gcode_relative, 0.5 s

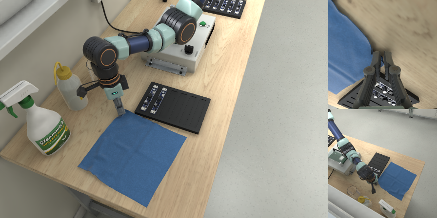R 372 -424 24, 11 8 -99, -96 -26 -12, 6. Base. Camera 875 -313 703, -59 4 -81, 9 100 -1

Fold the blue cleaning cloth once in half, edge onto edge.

G91 G1 X-6.9 Y3.1 Z10.1 A-2.4 B2.6 C2.3 S23.6
